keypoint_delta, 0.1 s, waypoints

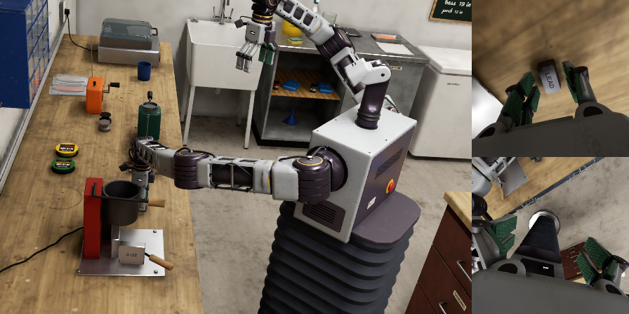R 144 606 1693, 0 100 0, 60 0 80, 112. L -195 1196 1725, 1 100 0, 3 0 100, 55. Camera 1231, 7 49 87, 99 -14 0

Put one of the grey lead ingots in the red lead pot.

R500500499500500501500500501 L500511500500499500499499500
